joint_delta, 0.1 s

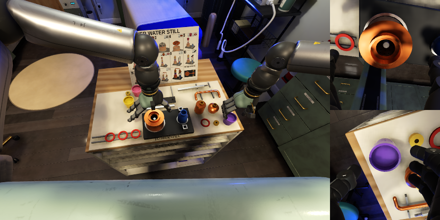R joints 111 59 -127 114 -69 2 56, 460 -337 960, 0 0 -100, 7 100 0, 69, tips 0 -44 145, 23 43 146, 0 43 146, -23 43 147. L joints 106 17 -112 112 -69 8 -75, 446 45 997, 0 0 -100, 20 -98 0, 126, tips 0 75 145, 23 -103 129, 0 -74 147, -23 -103 129. Torso joints 805. Base. Head -1 57. Camera 125 -3 1518, 54 -1 -84, -1 -100 0

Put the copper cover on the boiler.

R500500500500500500501501t500499500i500500500m500500500r500500500 L502509502509496500519500t500498500i500501500m500503500r500500500 B500500500 E500499
